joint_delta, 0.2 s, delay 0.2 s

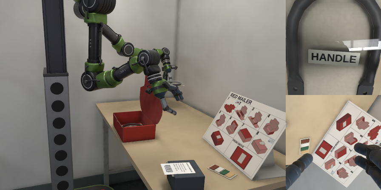R joints 55 -12 130 -4 -94 -82, 363 -489 263, 71 0 -70, 57 58 58, 65, tips 0 -42 145, 12 40 147, -12 41 147. L joints 12 43 47 39 -99 70, 707 276 197, 10 -1 -99, -16 -99 0, 126, tips 0 85 139, 12 -84 141, -12 -84 140. Torso joints 765. Base. Camera -141 -1392 553, 35 91 -24, 94 -35 2

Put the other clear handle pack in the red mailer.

R501501502500497499501t500500500i500500500m500500500 L500499503500499501500t500465511i500530510m500526509 T545 B500500500
